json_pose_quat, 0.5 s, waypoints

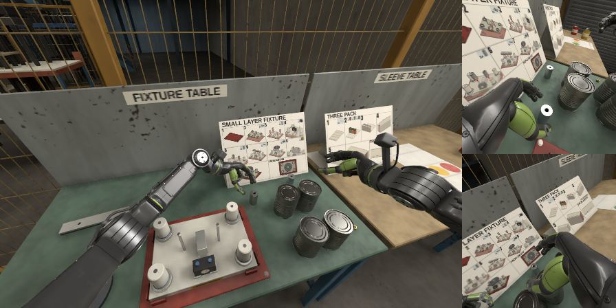R 519 -305 240, 56 60 -57, 74 -68 1, 60, tips 15 9 124, 24 85 125, 6 84 125, -10 40 66, -21 39 60. L 562 -68 93, -42 -57 -71, -81 59 1, 56, tips 15 -11 124, 23 -82 125, 6 -82 125, -10 -40 66, -21 -39 60. Base. Camera 111 -3 584, 80 0 -60, 0 -100 0
{"right": {"position": [0.519, -0.305, 0.240], "rotation": [0.183, -0.812, -0.358, -0.424], "gripper": 0.060, "thumb": [0.015, 0.009, 0.124], "index": [0.024, 0.085, 0.125], "middle": [0.006, 0.084, 0.125], "ring": [-0.010, 0.040, 0.066], "little": [-0.021, 0.039, 0.060]}, "left": {"position": [0.562, -0.068, 0.093], "rotation": [0.342, 0.423, -0.822, 0.168], "gripper": 0.056, "thumb": [0.015, -0.011, 0.124], "index": [0.023, -0.082, 0.125], "middle": [0.006, -0.082, 0.125], "ring": [-0.010, -0.040, 0.066], "little": [-0.021, -0.039, 0.060]}, "base": [0.000, 0.000, 0.000]}

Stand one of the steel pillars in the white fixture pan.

{"right": {"rotation": [0.183, -0.811, -0.358, -0.424], "gripper": 0.061, "middle": [0.006, 0.085, 0.125]}, "left": {"position": [0.554, -0.095, 0.047], "rotation": [0.339, 0.425, -0.822, 0.168], "middle": [0.006, -0.083, 0.125], "ring": [-0.010, -0.040, 0.067]}}
